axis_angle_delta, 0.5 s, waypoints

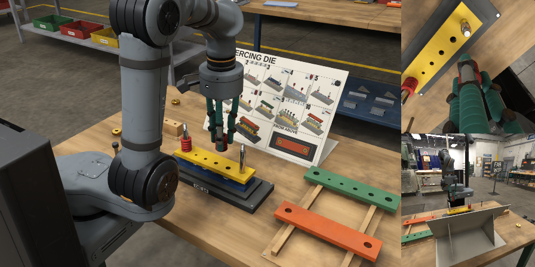R 365 -149 180, 1 1 -100, -10 -99 -1, 31. Base. Camera -294 -560 686, 69 50 -53, 57 -82 -3

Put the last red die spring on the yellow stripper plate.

position: 3.7 -3.9 3.1; rotation: -0.03 -0.01 1.00 16.0; gripper: 2.3
